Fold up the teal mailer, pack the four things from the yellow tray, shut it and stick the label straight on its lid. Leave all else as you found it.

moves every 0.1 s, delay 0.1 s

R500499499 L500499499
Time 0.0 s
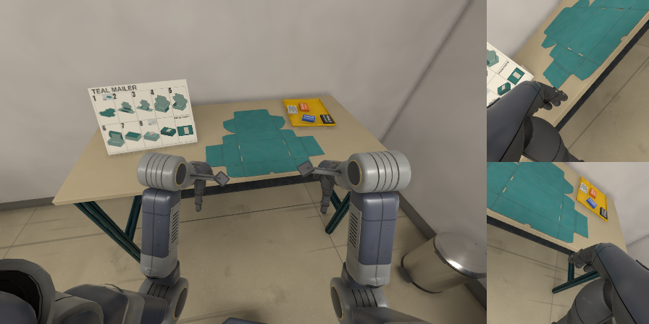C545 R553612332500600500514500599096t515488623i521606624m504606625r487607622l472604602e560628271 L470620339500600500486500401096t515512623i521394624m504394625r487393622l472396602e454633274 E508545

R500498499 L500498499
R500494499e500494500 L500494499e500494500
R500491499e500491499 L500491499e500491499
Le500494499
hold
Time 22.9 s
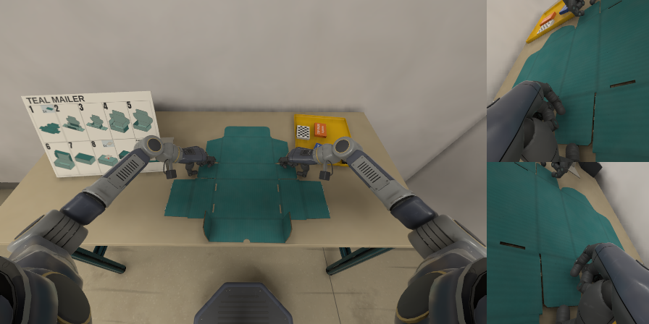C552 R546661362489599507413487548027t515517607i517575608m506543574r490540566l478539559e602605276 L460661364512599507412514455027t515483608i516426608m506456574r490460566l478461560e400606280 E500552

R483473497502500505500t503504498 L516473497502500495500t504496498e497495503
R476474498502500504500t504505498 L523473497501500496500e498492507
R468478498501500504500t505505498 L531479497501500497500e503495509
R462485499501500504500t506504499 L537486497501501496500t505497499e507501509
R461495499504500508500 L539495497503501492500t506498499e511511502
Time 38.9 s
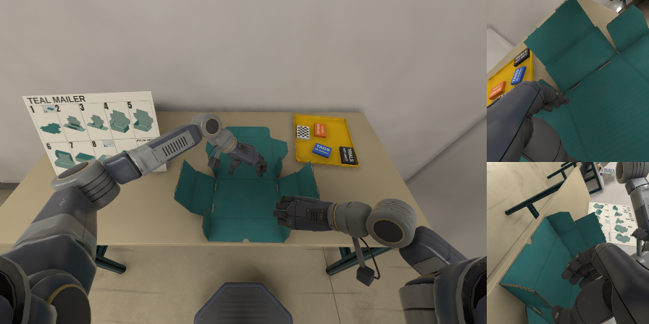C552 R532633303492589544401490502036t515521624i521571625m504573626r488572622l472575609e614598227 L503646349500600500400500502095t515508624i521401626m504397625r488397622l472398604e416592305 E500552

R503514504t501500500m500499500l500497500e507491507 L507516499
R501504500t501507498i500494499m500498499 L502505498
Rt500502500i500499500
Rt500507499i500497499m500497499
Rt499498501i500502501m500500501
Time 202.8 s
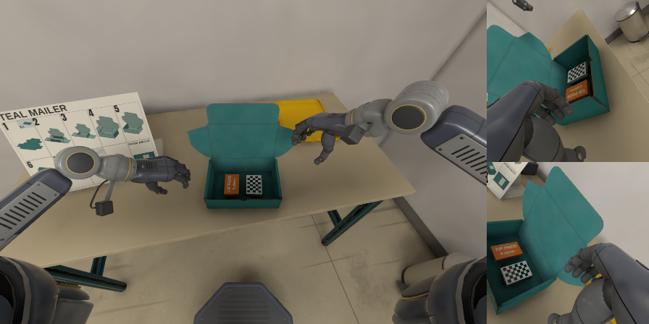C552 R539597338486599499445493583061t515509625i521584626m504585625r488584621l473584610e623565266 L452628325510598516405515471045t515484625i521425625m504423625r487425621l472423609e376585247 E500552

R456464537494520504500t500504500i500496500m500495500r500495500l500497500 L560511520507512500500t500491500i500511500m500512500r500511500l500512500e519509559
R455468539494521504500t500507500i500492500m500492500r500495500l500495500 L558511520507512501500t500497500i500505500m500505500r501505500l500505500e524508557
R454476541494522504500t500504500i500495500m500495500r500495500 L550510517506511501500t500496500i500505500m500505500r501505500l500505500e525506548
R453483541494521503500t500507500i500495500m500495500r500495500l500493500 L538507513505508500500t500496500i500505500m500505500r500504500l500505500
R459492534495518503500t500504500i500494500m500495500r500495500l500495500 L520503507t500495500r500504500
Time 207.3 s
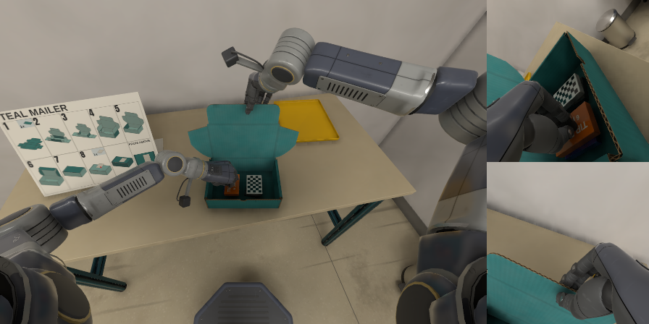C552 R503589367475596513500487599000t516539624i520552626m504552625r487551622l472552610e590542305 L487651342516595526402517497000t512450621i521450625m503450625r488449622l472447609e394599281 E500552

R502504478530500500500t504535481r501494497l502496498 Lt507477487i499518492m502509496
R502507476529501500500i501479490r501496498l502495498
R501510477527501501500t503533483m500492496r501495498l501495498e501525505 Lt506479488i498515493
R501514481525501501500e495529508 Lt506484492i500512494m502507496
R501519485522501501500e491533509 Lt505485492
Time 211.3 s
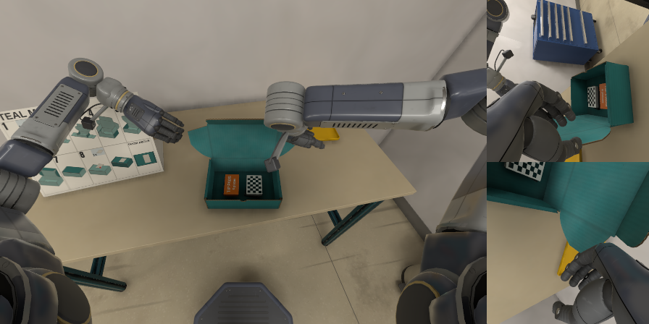C552 R548600342584554506455561566030t515524624i521569625m504569625r488570622l473572609e589537303 L446606359551578535439505579026t515473624i521433625m504433625r488432621l472430609e391577290 E500552

R508502506471474508500 Li500499500
R508502508477470512500
R508501509483467515500e523519487
R508501510489467519500e525524484
R508501511494467523500e525530482
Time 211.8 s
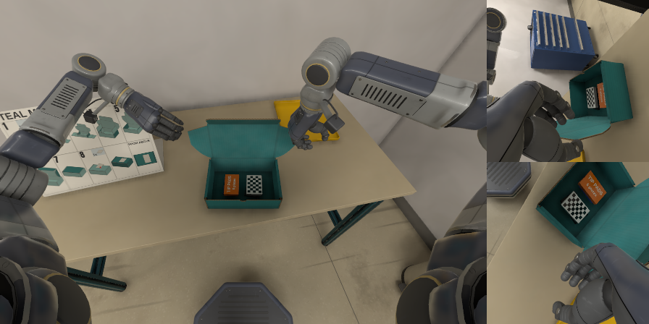C552 R551602348558578522421561494030t515524624i521569625m504569625r488570622l473572609e603549296 L445605361553578534443503582030t515475624i521431625m504431625r488430621l472429609e394576294 E500552

R508502511499468525500e522535482
R507502510502469526500e518539482
R506503511504469527500e509540488
R506503512504470527500e501537495
R506503513504470527500
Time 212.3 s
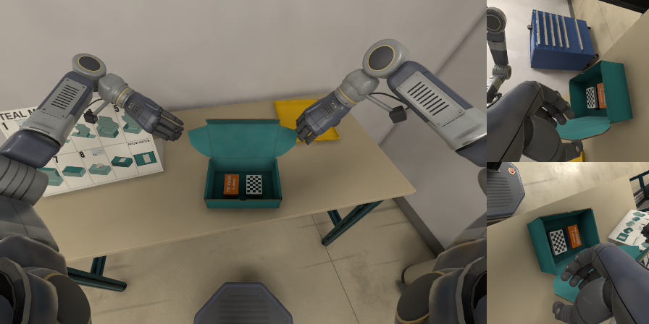C552 R552604356493591541419519445030t515524624i521569625m504569625r488570622l473572609e611569288 L445605361553578534443503582030t515475624i521431625m504431625r488430621l472429609e393575294 E500552

R505504512504471526500
R504504510504476522500
R502503507503483516500
R500502503502491507500
R500500500501498501500
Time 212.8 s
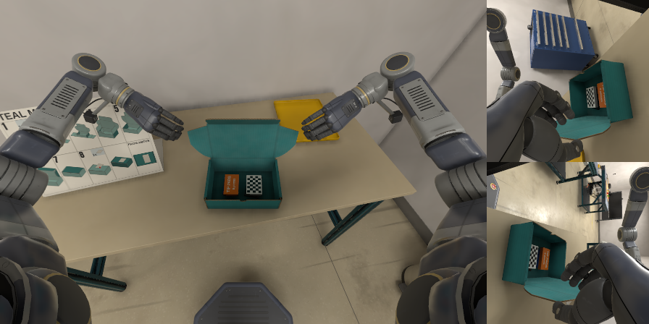C552 R552605360447578534442497418030t515524624i521569625m504569625r488570622l473572609e604578293 L445605361553578534443503582030t515475624i521431625m504431625r488430621l472429609e393575294 E500552

R500499498
R500499498
hold
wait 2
L501500498
hold
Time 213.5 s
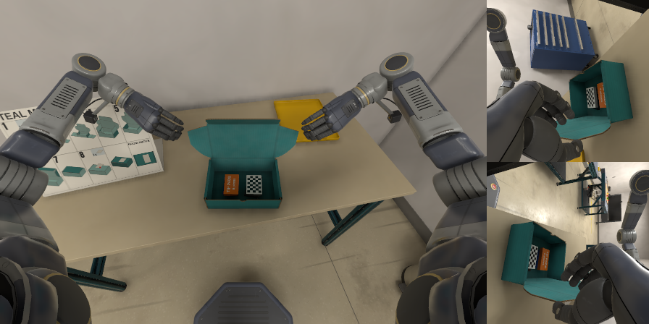C552 R552605360447578535442497418030t515524624i521569625m504569625r488570622l473572609e604578293 L445605361553578534443503582030t515475624i521431625m504431625r488430621l472429609e393575294 E500552

L500499498
hold
Rt500498500i500502500m500502500r500502500l500502500 Lt500502500i500499500m500498500r500498500l500498500
R494503499499500500500t500496500i500504500m500504500r500504500l500504500 L506503499t500505500i500496500m500495500r500495500l500495500
R487508499498500500500t500498500i500502500m500502500r500502500l500502500 L513508500499500500500t500502500i500499500m500499500r500499500l500498500
R482512500498500500500t500495500i500505500m500505500r500505500l500505500e492504506 L516513502498501500500t500505500i500494500m500495500r500495500l500495500
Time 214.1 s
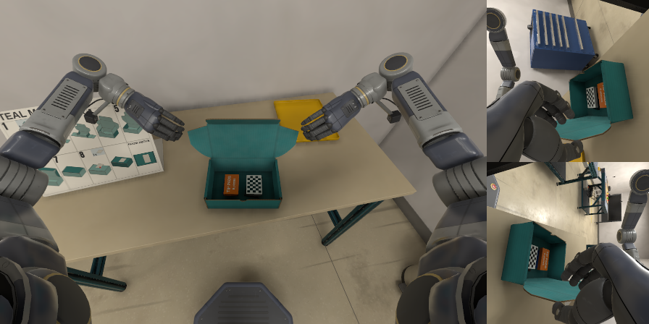C552 R551606360447578534442497418034t515523624i521571625m504571625r488572622l473573609e603578294 L446606361553578534443503582033t515477624i521429625m504429625r488428621l472426609e394576294 E500552

R481515502498500500500e491503507 L517515504498500500500t500504500
R484515505 L515515506499500500500i500496500
R489514506 L511514506
R492511505t500499500 L508511505
R494509504t500503500i500498500m500499500r500498500 L505508504t500497500i500502500m500502500r500502500l500501500
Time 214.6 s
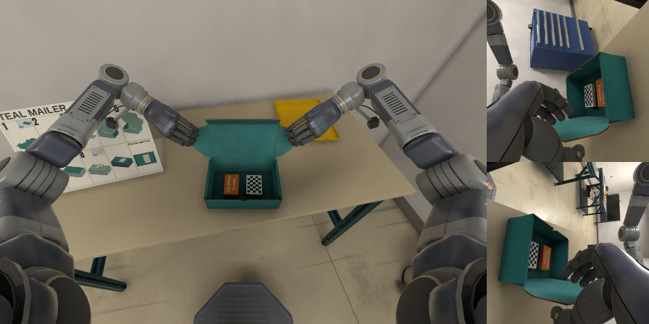C552 R542614363448579532442495418043t515518624i521576626m504576625r488577622l473578609e599581297 L455614363553579531443506582044t515482624i521424625m504424625r487423621l472422609e399579298 E500552

R496505501500501500500t500511500i500489500m500490500r500490500l500491500 L504504501500499500500t500489500i500510500m500510500r500510500l500509500
R498501498500502500500t500506500i500493500m500494500r500494500l500496500 L502501498500498500500t500493500i500506500m500506500r500506500l500504500
R499499495500503500500t500504500i500494500m500495500r500495500l500496500 L500499495500497500500t500495500i500505500m500505500r500505500l500504500e495499496
R500498493500504500500t500504500i500494500m500495500r500495500l500496500 L500498493500496500500t500496500i500505500m500505500r500505500l500505500
R499499493500504499500 L501498493500496500500l500505500
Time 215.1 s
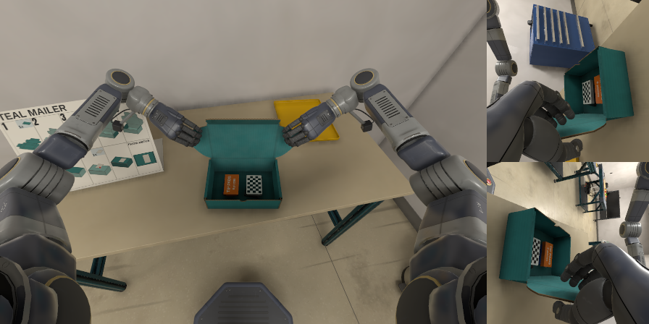C552 R540616363448579533440494420029t515525624i521568626m504569625r488569622l473573609e598583297 L456617364552579532441506581029t515475624i521431625m504431625r487430622l472427610e399580298 E500552

R499499495500503499500t500504500i500494500m500495500r500495500l500495500 L501499495500497500500t500495500i500505500m500505500r500505500l501506500
R497499491501509499500t500499500i500494500m500495500r500495500l500495500 L503500491501491501500t500495500i500505500m500505500r500505500l501506500
R494500484502519499500i500494500m500495500r500495500l500495500e522515469 L507500484502481502500t500500499i500505500m500505500r500505500l500506500
R489499477503526499500i500494500m500495500r500495500l500494500e524518461 L511499477503474501500t501501500i500506500m500505500r500499500l500500499
R484499475503529499500i500493500m500495500r500494500l500494500e520518460 L515499475503471501500i500506500m500505500
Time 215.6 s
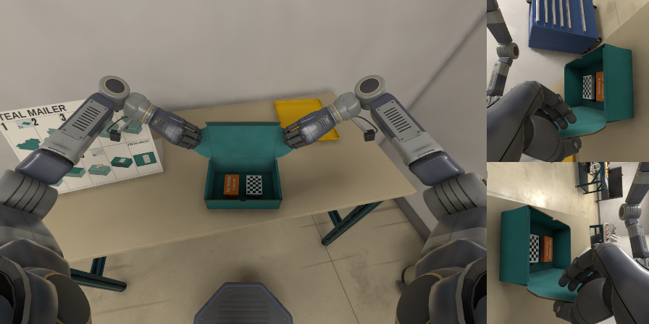C552 R539617359457580543426497432019t515525625i521559626m504561625r488561622l473565610e605587287 L458617360544579542427503569018t514472625i521439626m504439625r487438622l473436610e392585288 E500552

R479500478503532499500i500493500m500495500r500500499l500494500e515513466 L521499478503469501500i500506500m500505500l500497500
R475501482503533500500m500495500r500501499l500494500 L525500482503467500500i500506500m500505500
R473501487502531501500m500495500r500503500l500494500 L528501487502469499500i500505500m500505500
R475501492500528500500t500513498i499494498m500498499r500500501l500491500 L527501492500473499500t500486497i500505498m500502499r500501500e505504505
R481504491504520501500t502527492i499489495m500496497r500498499 L520504491504480499500t502473491i499511494m501504497r500503499l500501500e509517500
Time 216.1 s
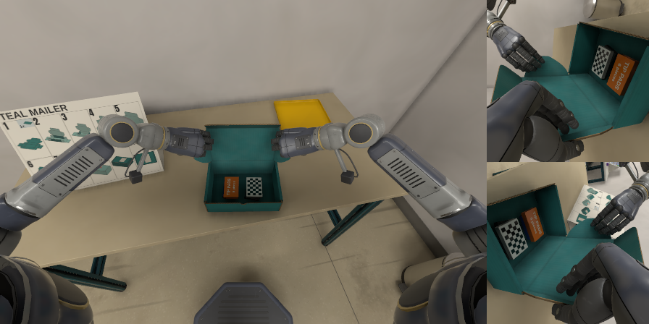C552 R529617351492577563401501486013t515523625i521549625m504553626r488560621l473556610e613592273 L467617352509577563401500515014t516476625i521447626m504447626r487435622l473434609e383588273 E500552

R491511485513509501500t504537485i498483491m501494495r500495498 L510511484512490499500t504462484i499515491m501506495r500505499l500502500e504528477
R498516479518502500500t504532486i498485492m501494496 L503516478517498500500t504469485i499512493m501506496
R500519478517500500500i497482490m500495498 L501518478517500500500t504472487i500516492m500506497r500503499l500502500
R499520482514500500500i497479489m500495499 L501519482515500500500i501518491r500503499l500502500e507525457
R499521486511500499500t504529487i497478488m500494498r500499500 L501520485511501500500i500519491m500507497
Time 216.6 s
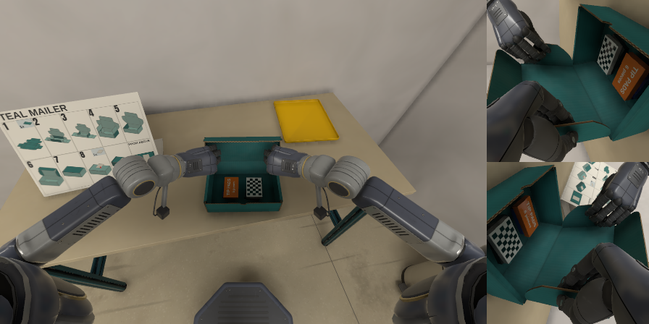C552 R525622343502561579400498504000t515535623i521547624m505548622r488555620l473549610e610605259 L472622344499561579400502497000t515462622i519451624m505449623r487441621l473436609e386603258 E500552

R500522488509499499500 L499522488508501500500l500502500
R502522490507499499500 L499523490507500501500
R502522492505499499500 L498523492505500501500
R502521494504499499500 L497522495504501501500t505472487r500501500l500502500
R502517497502500500500 L497518497502500501500
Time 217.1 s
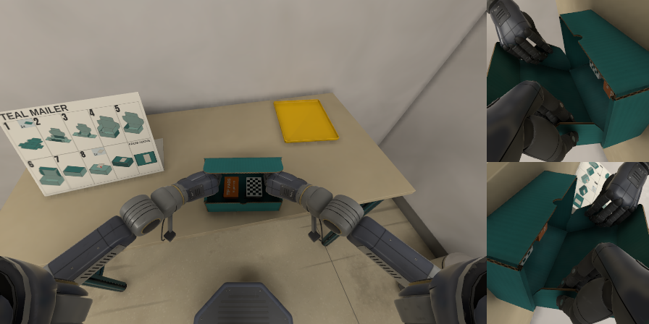C552 R524631337501546589400497503000t514534623i521546624m504547622r488554620l473549610e606612241 L472631338500545589400504498000t514463622i520451624m504450623r487443620l473438609e390610241 E500552

L497512500
R501505500 L498507501i499519490l500502499
hold
hold
Lt504480492i499514493m500504498r500501500
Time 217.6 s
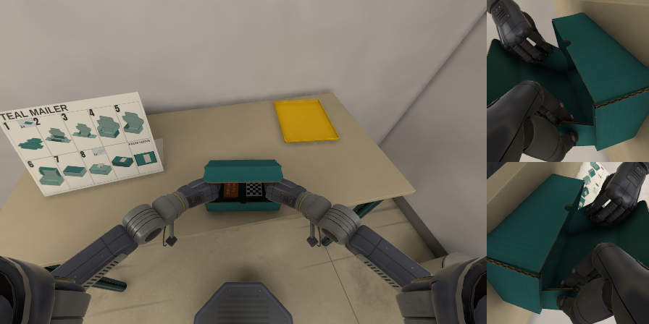C552 R525634336501543590400496503000t514534623i521546624m504547622r488554620l473549610e606612237 L472634336500542591400504498000t514463622i521451624m504450623r487444620l473442608e391610237 E500552

Lt501494498i500504498m500501499r500501500
R501503501499500499500 L498505502498500501500t500501500i500499500m500499500r500499500l500498500
Lt500502500i499497500m500498500r500497500l500497500
L498504501t501502500i499496500m500496500r500495500l500496500
Lt501503499i499494500m500494500r500494500l500495501
Lt501512501i500485501m500486502r500489501l500490501
Lt501510501i501486501m500487502r500492501l500493501
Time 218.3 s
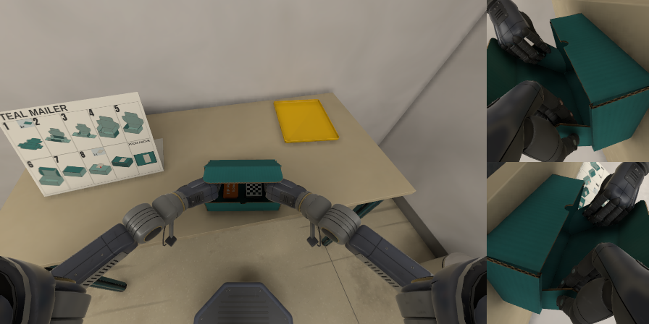C552 R525634336501543590400497503000t514534623i521546624m504547622r488554620l473549610e606612237 L472635337500543590400503498006t514467623i520447624m504446623r487439620l473437609e390610238 E500552

Lt500505502i501489501r500495501l499495500
Lt500500501m500496501r500499501
L499500498
L500501491
L500501483
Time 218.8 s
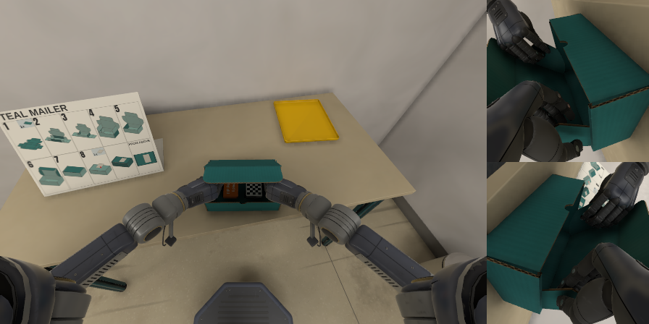C552 R525634336501543590400497503000t514534623i521546624m504547622r488554620l473549610e606612237 L471635336500544590400503498028t515475624i521432625m504432625r487431621l472429609e390610238 E500552

L500501475
L498502471
L490502474e491481475
L479501480e480467485
Rt506530487i497478488r500499500 L465499489499500500500e473454492
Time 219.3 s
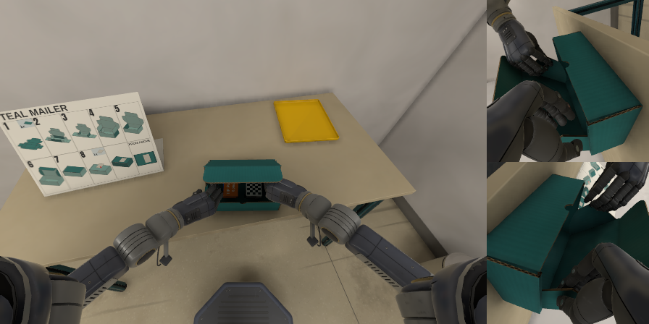C552 R525634336501543590400497503000t514534623i521546624m504547622r488554620l473549610e605612237 L470636324500543590400503498028t515475624i521432626m504432625r487431622l472429609e389605224 E500552

L456494500496497499500t500504500i500496500m500495500r500496500l500496500e472449499
L461478514487488495500
L472463526478480492500i500496500r500496500
L482458531473477491500t500506500i500494500m500494500r500494500l500494500
L490458531472475490500t500504500i500496500m500496500r500496500l500496500
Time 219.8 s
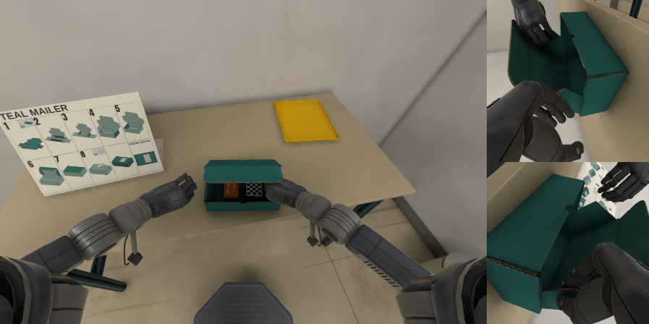C552 R525634336501543590400497503000t514534623i521545624m504547622r488554620l473549610e606612237 L449626329487565575403508476036t515479624i521428626m504427625r487427622l472425609e374577237 E500552

L498464532472474490500t500509500i500491500m500491500r500491500l500491500e497472573
L505471533472474490500t500503500i500497500m500497500r500497500l500497500e506469577
L513479534472475490500t500510500i500490500m500491500r500490500l500491500e517473576
L520486534472475490500t500503500i500497500m500497500r500497500l500497500e526479572
L524491534472475490500t500511500i500490500m500490500r500490500l501492499e533484566
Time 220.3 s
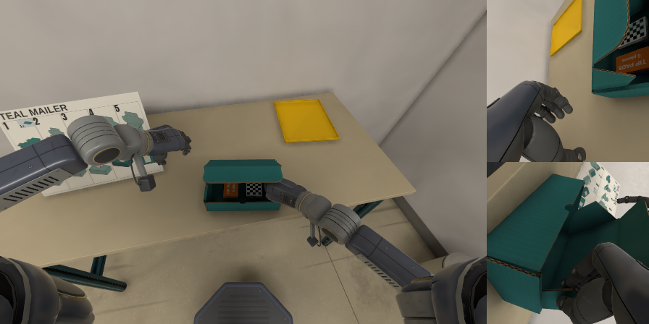C552 R525634336501543590400497503000t514534623i521545624m504547622r488554620l473549610e606612237 L451611345479596519427498431057t515489625i521417626m504417626r487416622l472413610e380562278 E500552

L526493533472475490500t500504500i500497500m500497500r500497500l501498499e537490558
Re500497501 L526497532472475490500t500511500i500490500m500490500r500490500l500493498e541495551
L528503530472475490500t501505500i500495500m500495500r500495500e544502545
L532511526472475490500t501512500i500488500m500488500r500489500l499490496e547508540
L537519521473475490500t500513498i500490499m500487499r500487500l500491495
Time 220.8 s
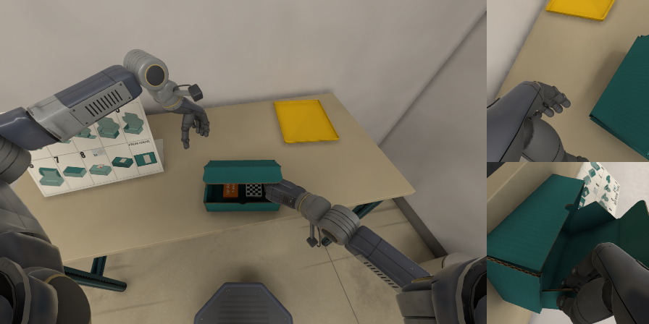C552 R525635336501543590400497503000t514534623i521545624m504547622r488554620l473549610e605612236 L465610359500593464460467415078t515500625i521407626m504407626r487407622l472406607e398560301 E500552

L540526515474476491500i500491498l500492496
L540530510476478492500t500505499i500496499m500494500l500495497
L534528506481482493500
L525521504486486495500
Rr500499500l500498499 L512511502493492497500
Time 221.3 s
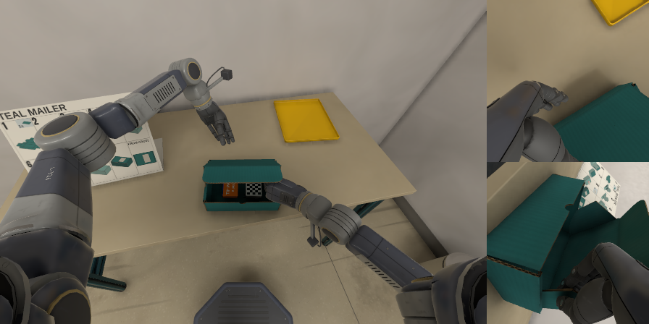C552 R524634336501543590400497503000t514534623i521545624m504547622r488554620l473549610e605612236 L488622366537564432486432428096t515512623i521396625m504393625r487394622l473398603e423570314 E500552

hold
L498499499
hold
L500501498
L502505493e497501499
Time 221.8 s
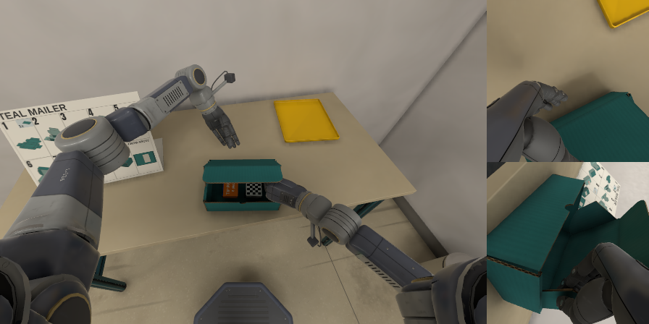C552 R525634336501543590400497503000t514534623i521545624m504547622r488553620l472548609e605612236 L491624366543558431489428432096t515512623i521395624m504393626r487394622l473398604e427572315 E500552

L504510488e494503498
L506513485
L507514484
L505511486
L504509490t500496501i500505501m500505500r500504500l499501501
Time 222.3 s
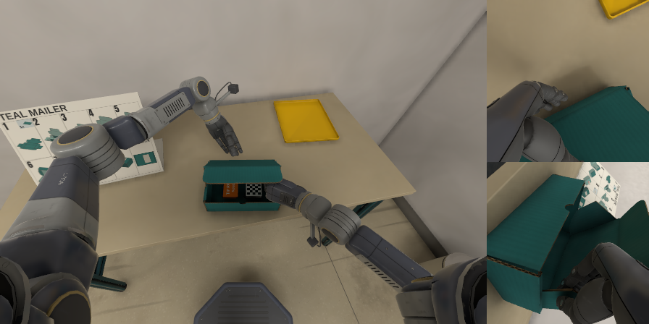C552 R525634336501543590400497503000t514534623i521545624m504547622r488553620l472548609e605612236 L494631360543559431489428432096t515512623i521395624m504393626r487394622l473398604e423576313 E500552

L502509493501500500500
Rt505522492i498484492m501496498l501500500 L500509495502500500500t500496501i500503501r500504500
Rt501506498i499495498m500499499l501500500 L499505498m500502499
Rt500499500i500501500m500501500r500501500l500501500 Lm500501500
Rt500498500i500502501m499503500r500503500l499502500 L501501498t497495501
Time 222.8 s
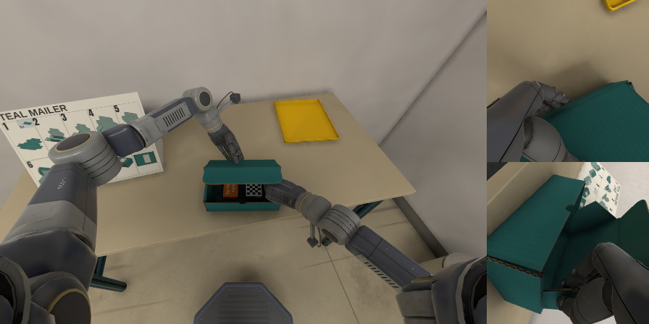C552 R525634336501543590400497503000t514533623i520545624m504547622r488553620l473549609e605612236 L495635358543560432489429431096t517511623i521399626m504398625r487398622l472399604e421579312 E500552

Rt500498499i500504501m500504500r500504500l500502500
Rt500497500i500506501m500506501r500505500l500505500 Lt497494502
Rt501488500i501523500m500516502r500510501l499517501 Lt497493502
Rt501491501i500523499m500514502r500511501l499518500 Lt497492502
Rt501496501i500519499m500512502r500509501l500510500 Lt496492502
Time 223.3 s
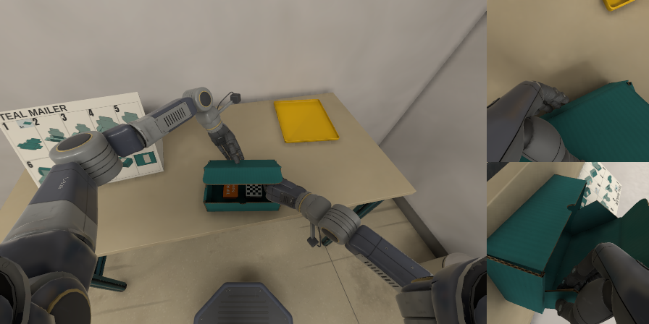C552 R525635336501544590400497503012t514527623i520552626m504556623r488559620l472556610e605612236 L495635357543559432489429431096t516511624i521399626m504399625r487399622l472399604e421579312 E500552

Rt501503501i500507500l501507499 Lt496492502
R500500497i501500501m500503501r500502501 Lt496492502
R500500490t500503500 Lt496491502
R500501481
R500502472 Lt497492501
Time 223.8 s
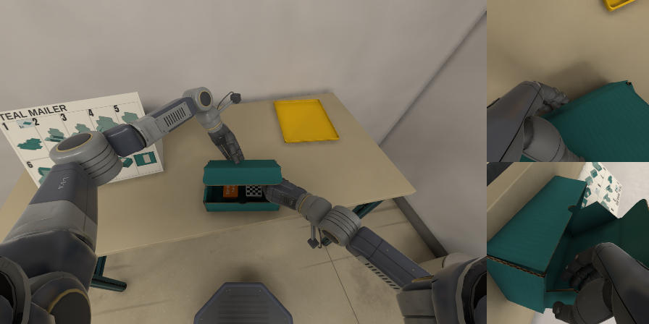C552 R525635334502544590400497503028t515525624i521569625m504568625r488569622l473571609e605612234 L495635357543559432489429431094t515508624i521399626m504399625r487399622l472399604e421579311 E500552

R504502470e505487474
R517501476e518472482
R531499484499499500500e529456490
R538490488499496502500 L500504499499501500500t498496500
R535479489498493504500 L500506499498501500500t498497500
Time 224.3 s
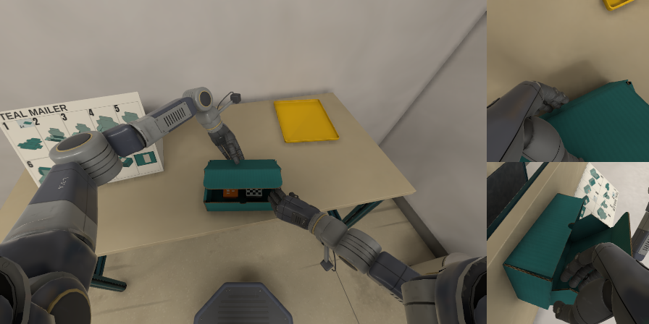C552 R533636321501544590400497502028t515525624i521568625m504568625r488569622l473571609e612599222 L495635358543559432489429431091t514505625i521399626m504399625r487399622l472399604e421579312 E500552

R513463484497487507500 L500507498
R486452478496481509500 L499508497500500500500t499497501
R465459478495481509500 L499508498
R453473482496483509500 L499506498
R448487486497486508500 L499504498
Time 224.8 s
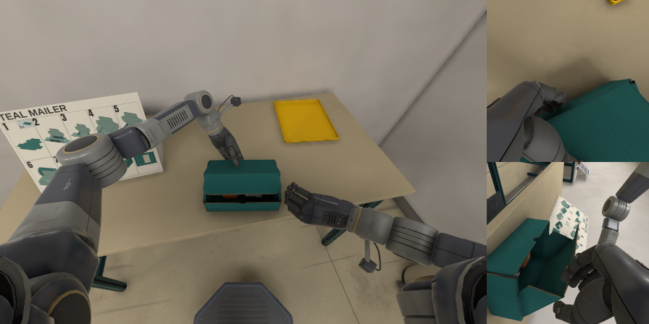C552 R533617312471549583404483477028t515525624i521568625m504568625r488569622l473571609e626556236 L495638357543557430489427433095t515508624i521399626m504399625r487399622l472399604e423581312 E500552

R447496489498488506500
R447499491498490505500 Lt498493502
R448500492498490505500
R455500493498492504500 Lt498492502
R466500494498494503500
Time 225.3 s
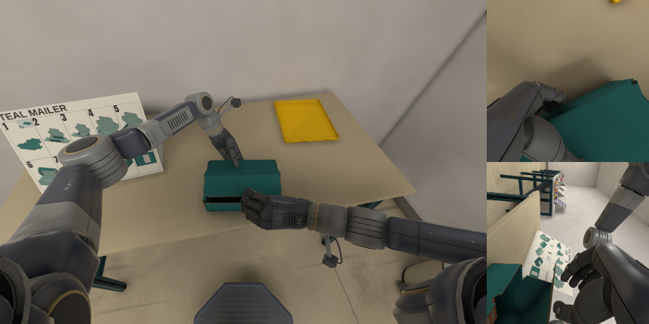C552 R503614306448548571415471457028t515525624i521568625m504568625r488569622l473571609e623574260 L495639357543557430489427433095t515509624i521399626m504399625r487399622l472399604e423581312 E500552

R482500496499496502500
R494499498 Lt498492502
Lt498492501
hold
R500500500
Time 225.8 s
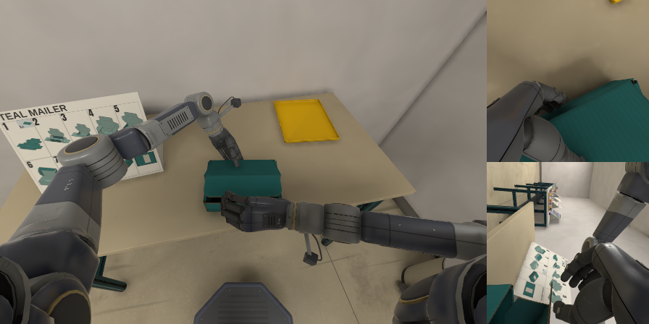C552 R494614304442547566418467452028t515525624i521568625m504568625r488569622l473571609e619581269 L495639357543557430489427433094t515508624i521399626m504399625r487399622l472399604e423581312 E500552

R500502505 Lt498492501
R500503510
R500505510 Lt497493501
R500507509
R500508506
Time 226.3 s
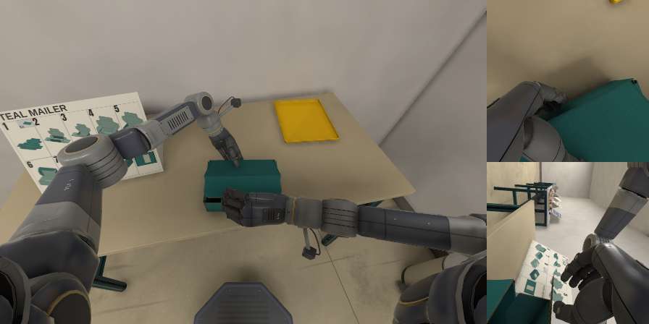C552 R494616308442547566418467452028t515525624i521568625m504568625r488569622l473571609e618580271 L495639357543557430489427433093t515506624i521399626m504399625r487399622l472399604e423581312 E500552

R500508503
R499508501
R499511500 Lt498495502
R500514501
R500516504
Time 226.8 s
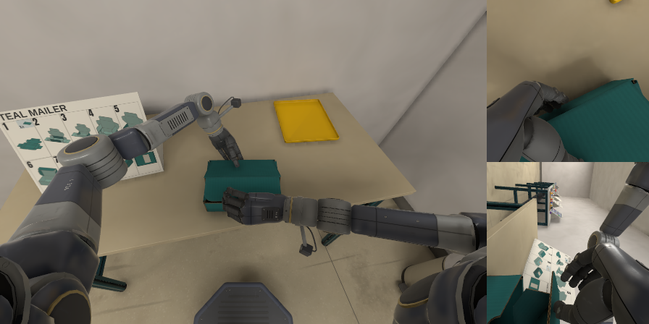C552 R494621310442547566419467452027t514526624i521568625m504568625r488569622l473571609e617583272 L495639357543558430489427433091t514505625i521399626m504399625r487399622l472399604e423581312 E500552

R499517507 Lt499497501
R499517509t501498501 Lt499498500
R499515510t501497501 Lt499499500
R499513510 Lt499500500
R500511511 Lt500502500
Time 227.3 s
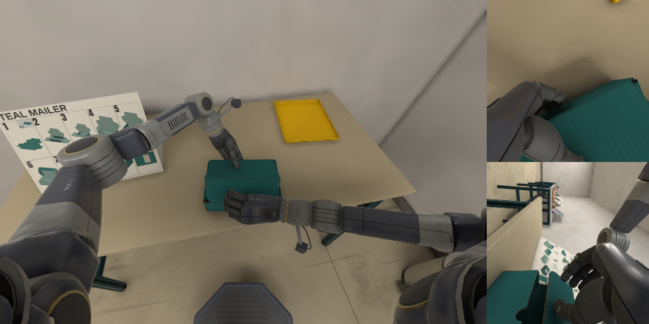C552 R494629314442547567419467452026t515527624i521568625m504568625r488569622l473571609e615586274 L495639357542558430489427433089t514503625i521399626m504399625r487398622l472399604e423581312 E500552

R500510511t501496501 L500499498501500500500t501499499i500503500m500504500r500499500l500502501
R500507509t501495501 L500501497503500500500t501496501i500503501m500502500r501500500l500503501
R499505506 L500502496504499499500t501496501l500503502
R499504503t500494501 L500503495507498499500t501496501i500502500m500503500l500503501
R499503500t498493500 L500503495509498499500e484501493
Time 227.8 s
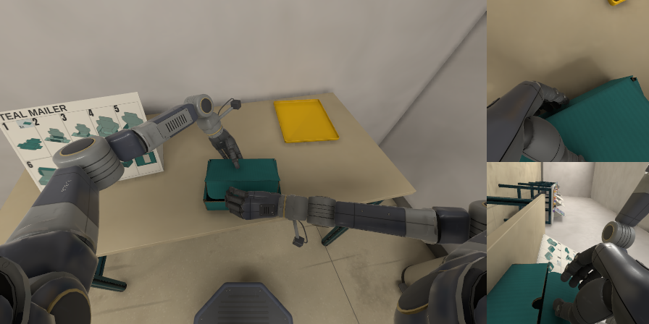C552 R494634319442547566419467452025t517528624i521568625m504568625r488569622l473571609e613587277 L495640356543560433489430430087t515502626i521401626m504400625r488398622l472402606e421582310 E500552

R500502497 L500503495510499499500r499500500e485501493
R500502496t495494500 L501503495510499499500e486503492
R500501497 L501503495507499499500t499494500i500501500e490503494
R500499498t494495501 Lt499493500i500502500m500501500l500500501
L501502498502499500500t499492500i500503500m500502500
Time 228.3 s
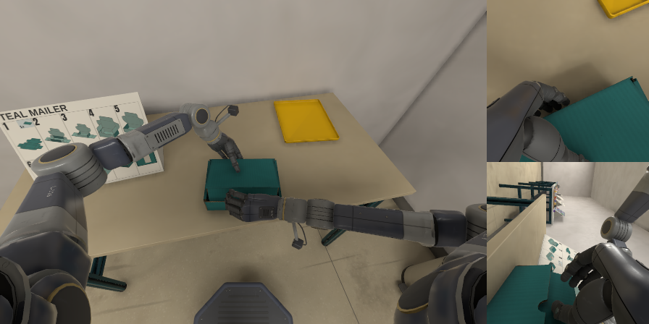C552 R494636318442547566418467452029t517524624i521568625m504568625r488569622l473571609e613588277 L495641356546569444489442419083t516501626i521404626m504402625r487398622l472404606e413582307 E500552

Rt496497501 Lt499494500l500502501
Li500501500l500501501
L501503498i500501500m500502500l500502501
R500499498t496498500
R500496490 L501503497505499500500i500502500m500502500
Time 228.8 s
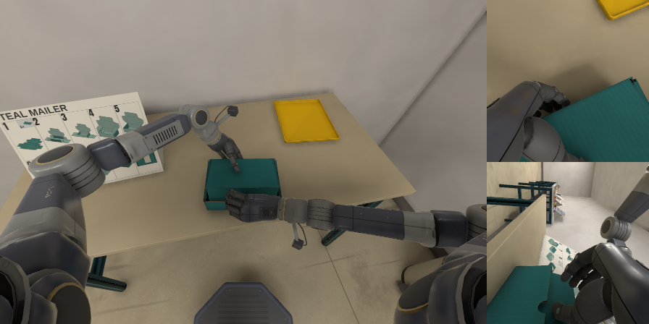C552 R494636318442547566418467452029t516524625i521568625m504568625r488569622l473571609e613588276 L495641356547569445489443419082t515502625i521406626m504403625r487398622l472406607e412582306 E500552

R501492482 L501504496510498499500m500502500l500501500
R504485484t501502500 L500503495514497499500t500492501m500502500
R509478491498501500500t503501499i500502500m500502500r500502500l500502500 L501503494517496499500t500491501i500502500m500502500
R525476496489509499500 L501504494518496499500t500490500i500502500m500502500l500499500e483502487
R541477497480517498500t502500500 L502503495517496499500t500490500i500503500m500502500l500501501e486502489
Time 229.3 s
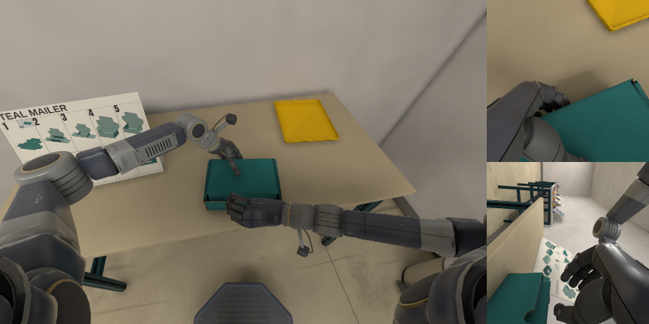C552 R496630312443548566418467453030t513523625i521568625m504568625r488569622l473571609e617585272 L495642355550577461492459409077t515499625i521408626m504406625r487398622l472408608e406584302 E500552

R551482497473522497500 L502501496511498499500t500489500i500504500m500503500r500501500l500502501e492503493
R551488497472523497500 Lt500490500i500504500m500503500l501500500
R532494499483515498500 Lt498494500i500502500l501500500
Lt498493500i500502500m500502500
R500500500499500500500e501502498 Lt498492500i500503500
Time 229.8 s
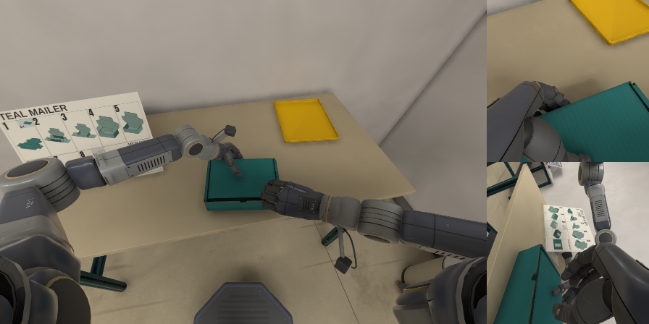C552 R520622311467576556408461500032t515523625i521570625m504570625r488571622l473573609e626562254 L496642355552582475494474404071t517496625i521410626m504409625r487399622l473406608e402584299 E500552

Lm500502500
R500500499 Li500503500
Lt498493500i500502500
Re501505497 Lt498495500i500501500m500501500
R500500500 Lt498496500
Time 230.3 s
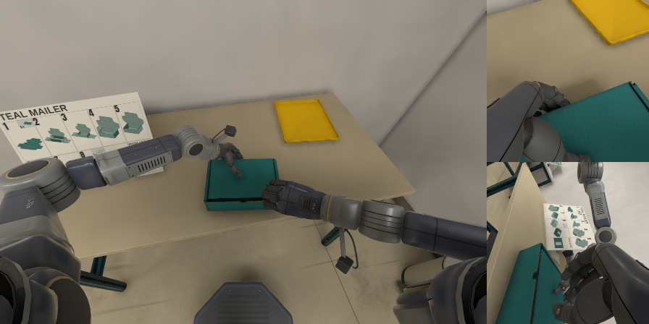C552 R520623311467577555408461500031t515523625i521570625m504570625r488571622l473573609e626563253 L496643355552582475494474404071t517496625i521411626m504410625r487399622l473407608e402584299 E500552

Lt498497500i500501500
Li500499500r500499500
Re500506497 Lt498498500m501500500
hold
hold
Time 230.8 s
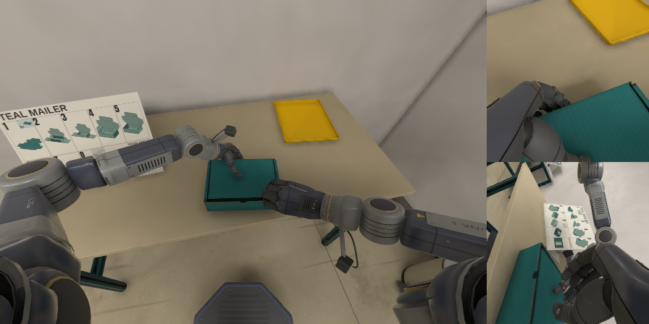C552 R520623311467577555408461500031t515523625i521570625m504570625r488571622l473573609e626565251 L496642355552582475494474404072t517497624i521410626m504410625r487398622l473407608e402584299 E500552

Lt498499500m499499500r500499500
Re501505496
hold
Re500508495 Lr500499500
hold
